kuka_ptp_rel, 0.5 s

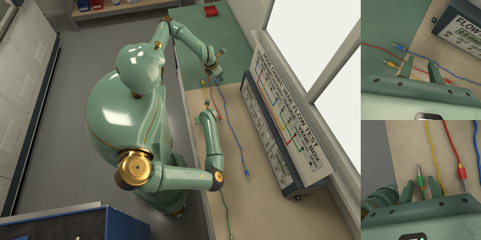R joints 67 1 -91 96 82 -74 16, 319 176 836, -9 49 -87, 99 17 0, 38. L joints 117 85 -115 136 90 -94 108, 411 383 969, 39 18 -91, 42 -91 0, 38. Torso joints 304. Base. Camera 284 -442 1813, -8 53 -84, 100 4 -8

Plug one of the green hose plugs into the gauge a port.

R: PTP_REL {A1 0.47, A2 0.10, A3 0.24, A4 0.55, A5 0.15, A6 -0.44, A7 1.28}
R: GRIP(0.0)
